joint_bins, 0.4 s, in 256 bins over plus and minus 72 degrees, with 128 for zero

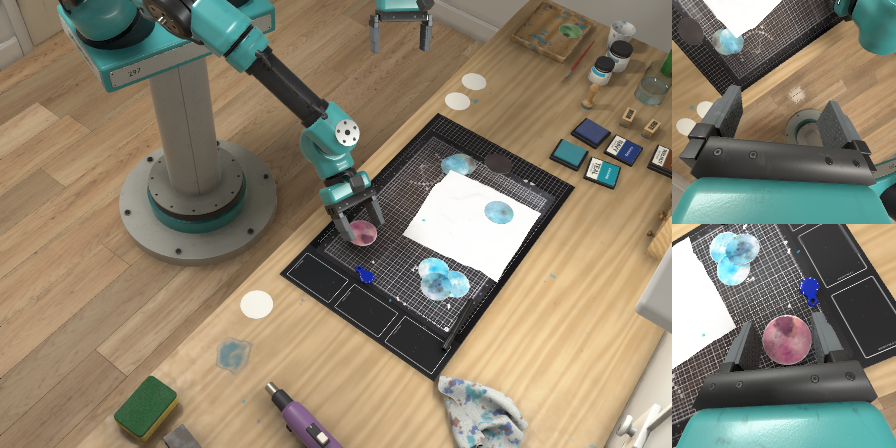R joints -16 70 63 84 -25 91, 843 21 61, 78 1 -63, 1 -100 0, 62. L joints -5 22 114 -19 19 173, 623 253 269, 43 -24 -87, -42 -91 4, 94. Camera 1461 -536 1175, -47 37 -80, 56 82 5

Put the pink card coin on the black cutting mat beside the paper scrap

129 133 123 127 129 129 163 128 128 128 128 128 128 255
